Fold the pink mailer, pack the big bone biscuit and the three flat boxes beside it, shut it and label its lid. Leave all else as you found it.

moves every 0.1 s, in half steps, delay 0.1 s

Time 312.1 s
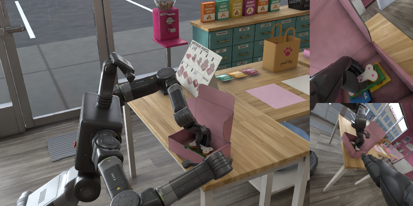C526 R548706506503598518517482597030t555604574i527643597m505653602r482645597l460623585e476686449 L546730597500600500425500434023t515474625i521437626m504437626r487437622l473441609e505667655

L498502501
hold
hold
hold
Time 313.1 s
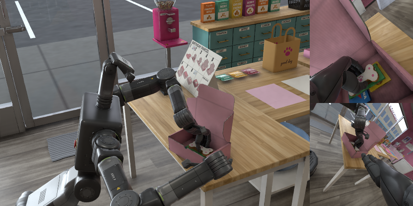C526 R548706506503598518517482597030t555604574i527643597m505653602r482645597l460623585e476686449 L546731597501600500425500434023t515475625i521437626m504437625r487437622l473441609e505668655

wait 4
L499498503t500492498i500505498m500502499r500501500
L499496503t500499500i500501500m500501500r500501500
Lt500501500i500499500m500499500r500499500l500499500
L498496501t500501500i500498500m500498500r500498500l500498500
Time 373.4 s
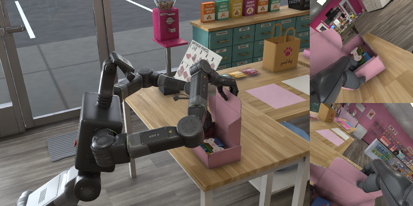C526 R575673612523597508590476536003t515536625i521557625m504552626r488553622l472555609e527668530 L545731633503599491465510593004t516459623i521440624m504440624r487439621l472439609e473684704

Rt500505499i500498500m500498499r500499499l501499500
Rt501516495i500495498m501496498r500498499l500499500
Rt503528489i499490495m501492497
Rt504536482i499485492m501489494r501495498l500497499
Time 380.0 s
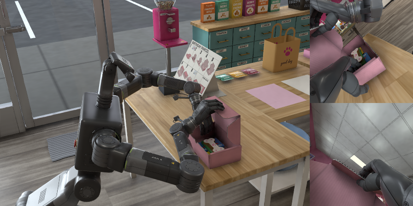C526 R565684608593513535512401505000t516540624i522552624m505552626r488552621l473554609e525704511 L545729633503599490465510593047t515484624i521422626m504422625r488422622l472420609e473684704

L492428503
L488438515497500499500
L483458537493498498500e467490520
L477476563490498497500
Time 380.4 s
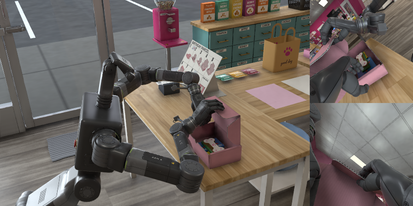C526 R565684608593513535512401505000t516540624i522552624m505552626r488552621l473554609e525704511 L543716635504599489465512593047t515484624i521422626m504422625r488422622l472420609e472679705

L472484584490496495500
L474492591490496495500t500506500i500494500m500495500r500494499l501496500
L484494588490498497500t500512500i500489500m500489500r500488499l500490500
L497496584491498499500t500516500i500484500m500484500r500484500l500486498e467506514
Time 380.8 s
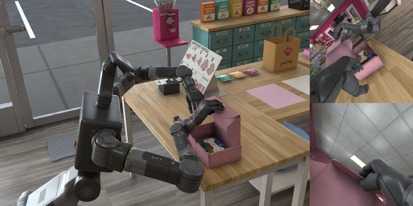C526 R565684608593513535512401505000t516540624i522552624m505552626r488552621l473554609e525704511 L538713652508598482463520591052t515486624i521419626m504420625r488419622l473417609e459681712

L508498584493496498500t500518500i500484500m500482500r500483500l500486496
L514498584493496498500t500517499i500486499m500482500r500486500l500487494
L520496582493496498500t500512498i500491499l499490495
L524498574495498498500i500494499r500493500
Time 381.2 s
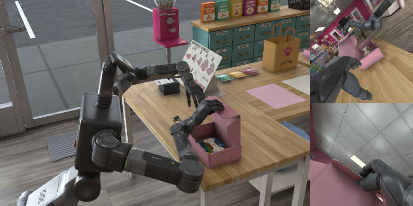C526 R565684608593513535512401505000t516540624i522552624m505552626r488552621l473554609e525704511 L540713670510597476461526588095t515508624i521400625m504397625r488399622l473400605e453683714

L528500569i500496499r500495500
L528502558t500501500
L525498542
L517498524i500499500e522490490
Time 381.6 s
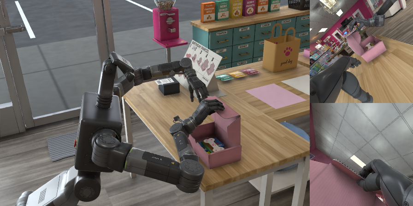C526 R565684608593513535512401505000t516540624i522552624m505552626r488552621l473554609e525704511 L546713683511596474461528588096t515512623i521395624m504394625r488393622l472396602e458684712

L508496510
L501496502
hold
hold
hold
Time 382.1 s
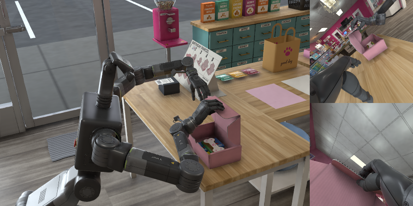C526 R565684608593513535512401505000t516540624i522552624m505552626r488552621l473554609e525704511 L547713686511596475461528588096t515512623i521394624m504394625r488393622l472396602e460683711

Lt517489503i501493497m500496500
Lt546464498i502482491m500486497r499493497l499498499
Lt559434481i505469480m500470490r498479491l496494496
Lt540414460i505469477m500461481r496474486l492488490
Lt501418454m500472484r496473481l491486487
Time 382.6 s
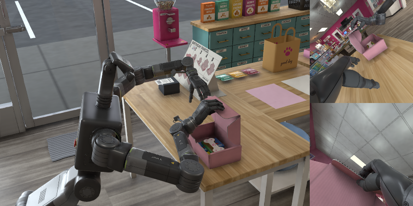C526 R565684608593513535512401505000t516540624i522552624m505552626r488552621l473554609e525704511 L547713686511596475461528588088t559481622i523377616m504379622r487385619l470394601e460683711

Rt503531484m500484491r501494497l500499500 Lt483446468i501492492r497483486l492487487
Lt481474484i501497496m500493493r498489490
Lt489490494i500497496r499495495
L501498497t494496499l499497496
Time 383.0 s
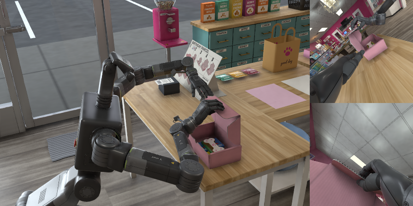C526 R565684608593513535512401505000t516540624i522552624m504552625r488552621l473553609e525704511 L547713686511596475461528588030t562400576i526359600m504350606r483357600l461380589e460683711

L514504491i500496495
L528510482
L531512474t498499500i501497496
L528510471
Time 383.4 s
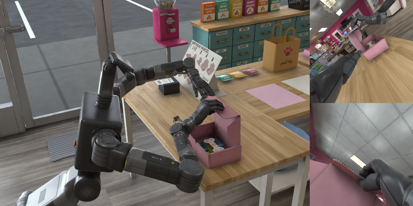C526 R565684608593513535512401505000t516540624i522552624m504552625r488552621l473553609e525704511 L550714684511596475461528588029t556396575i526357598m504347602r482355597l461380588e463683710

L522508467502500499500
L519506462t501500500i500498498
L513504459i500497496
L510504461t499500500i500498497
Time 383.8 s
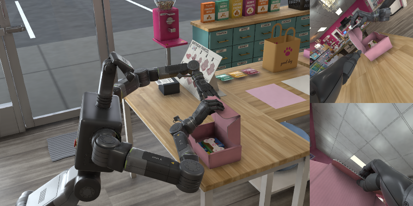C526 R565684608593513535512401505000t516540624i522552624m504552625r488552621l473553609e525704511 L556716678511596475461527588029t555396574i527358599m504347602r482355597l461380588e468684707

L499502473500502500500i500499498
L489500487t499500500i500501501
L480498492500502500500t501500500
L476498491500502500500
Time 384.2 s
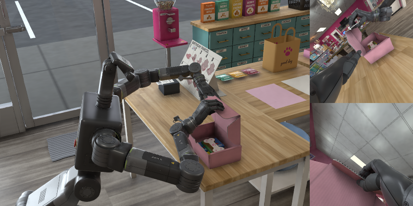C526 R565684608593513535512401505000t516540624i522552624m504552625r488552621l473553609e525704511 L556717672511596475462527588030t554396574i527356596m504347602r482355597l461380588e468685707

L475498488
L476498485e481494511
L476498481500500500500t501500500
L478498480500498500500i503500500
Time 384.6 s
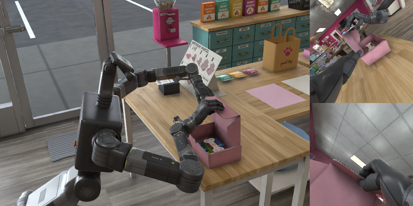C526 R565684608593513535511401505000t516540624i522552624m504552625r488551621l473553609e525704511 L551717670510596475462527589029t556396574i524356597m504347602r482355597l461380588e464685709

L478498478500496500500i504500500
L478498480500494500500i505500499
L480498479502494499500t499500500
L482498479501494497500i506499499
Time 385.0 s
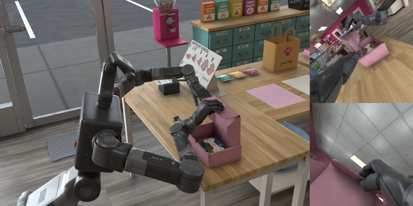C526 R565684608593513535512401505000t516540624i522552624m504552625r488551621l473553609e525704511 L547717667511596475459527587029t557396574i524357597m504347602r482355597l461379588e459685712

L485498482499496498500i507499500
L489498487500498500500
L493498492
hold
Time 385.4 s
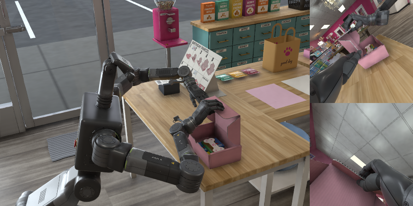C526 R565684608593513535512401505000t516540624i522552624m504552625r488551621l473553609e525704511 L545718664512596476455527585030t556396574i527356597m504347602r482355597l461379588e455685713

Li503503502
hold
Li503501500
L495498493502498499500i502497496
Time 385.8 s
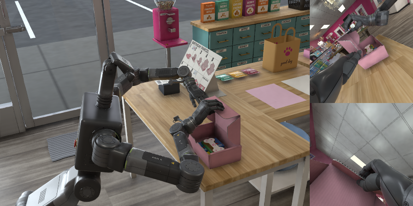C526 R565684608593513535512401505000t516540624i522552624m504552625r488551621l473553609e525704511 L544717664512596476455527585028t556396574i528359599m504347602r482355597l461379588e455685713

L491498486502496499500i502498497
Rt502532484m502483490r501495498l500499500 L484498478500494500500i501498497
L478498474500492500500
L475498471500490500500i501498498
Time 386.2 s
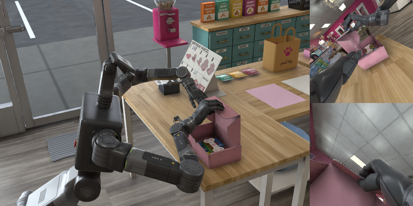C526 R565684608593513535512401505000t516540624i522552624m504552625r488551621l473553609e525704511 L543718661513596476452527584029t556396574i528358598m504347602r482355597l461379588e453684714

L473496471501490497500i501498498
L474494469501490497500
L477494470500490500500i500499499
L481494469500490500500i499500500m504498498
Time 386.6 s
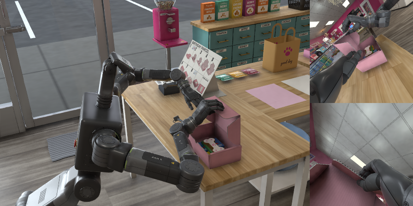C526 R565684608593513536511401505000t515540624i522552624m503552625r488552621l473552609e525704511 L538717656516596478446527579029t556396574i529356596m502348603r482355597l461379588e448684715

L488496466500490500500i498500501
L494498464502488499500m504498498
L499498466502488499500i499501501m504498498e508486497
L500498468500486500500m503498498
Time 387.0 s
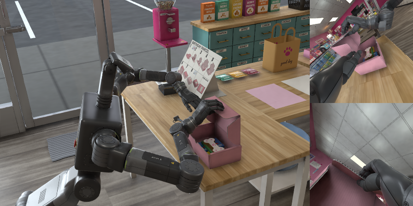C526 R565684608593513536511401505000t515540624i522552624m503552625r488552621l473552609e525704511 L535717650517596479439527574030t556396574i527356596m504347603r482355597l461379588e446683716

L502496470500486500500
L504496469500488500500m501499498
L505496473502488499500m501499497
L504498475502490499500m501500499
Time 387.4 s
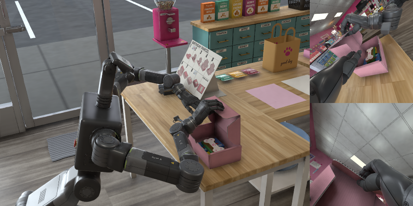C526 R565684608593513536511401505000t515540624i522552624m503552625r488552621l473552609e525704511 L536717644519596481432527568029t556396574i527357597m505347603r482355597l461379587e448681715

L506500481500492500500m501498497l499498498
L506500485500496500500m500499499
hold
hold
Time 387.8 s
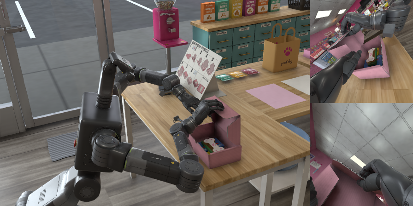C526 R565684608593513536511401505000t515540624i522552624m503552625r488552621l473552609e525704511 L537717640521596482428528563029t556396574i527357597m506348602r482355597l460377586e450680714

Lm499499499
Rt503532484m502482489l500499500
L500498500
L497500510501506502500
L493500522501512502500m499498499
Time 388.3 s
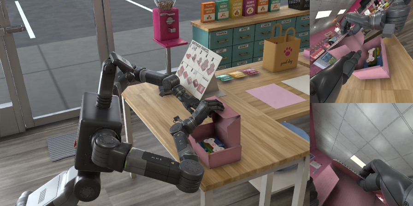C526 R565684608593513535512401505000t516540624i522552624m505552625r488552621l472551609e525704511 L537717640521596482428528564029t556396574i527357596m505348603r482355597l460377585e451680714

L491500535503518501500
L493498547502522499500m498498498
L497498554500524500500m498498497
L501498559498524501500m498498498
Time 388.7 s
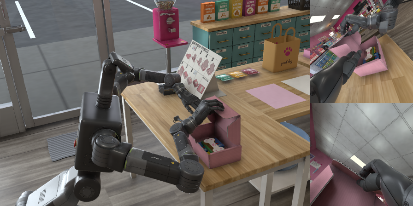C526 R565684608593513535512401505000t516540624i522552624m505552625r488552621l472551609e525704511 L536717648518596480437527573030t556396574i527357596m505346602r482355597l460377585e447682715

L512500559501524502500m499497496
L522502558503522501500m500498497e523502494
L534504550503522501500m501500500
L538504542503520501500m501502503
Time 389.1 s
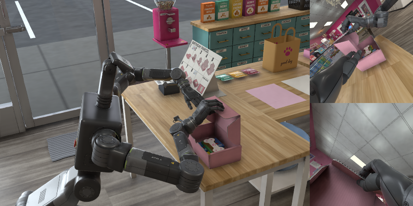C526 R565684608593513535512401505000t516540624i522552624m505552625r488552621l472551609e525704511 L539718660514596477450527583031t556396574i527357596m503344599r482355597l460377585e448684715

L526504525
Lm500501501
L498498501m500501501
hold
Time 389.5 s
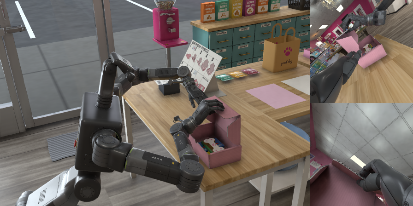C526 R565684608593513535512401505000t516540624i522552624m505552625r488552621l472551609e525704511 L543718665512597477456526586030t556396574i527357596m504347603r482355597l460377585e454684713

Lm500501500
hold
Lm500501500
L499500498m500496495
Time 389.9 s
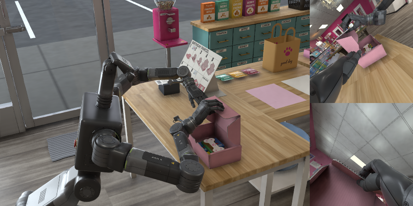C526 R565684608593513535512401505000t516540624i522552624m505552625r488552621l472551609e525704511 L543718665512597477456526586027t556396574i527357596m504351607r482355597l460377585e454684713

hold
hold
hold
L520500508500502500500
L543502519501504502500
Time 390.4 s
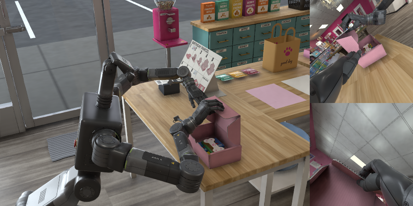C526 R565684608593513535512401505000t516540624i522552624m505552625r488552621l472551609e525704511 L543719665512597477456526586028t556396574i527357596m504350606r482355597l460377585e454684713

L566506526503506501500m500501500
L579510526502506499500m500497496e581498459
L574514517502508499500m500496495
L561516506502506499500
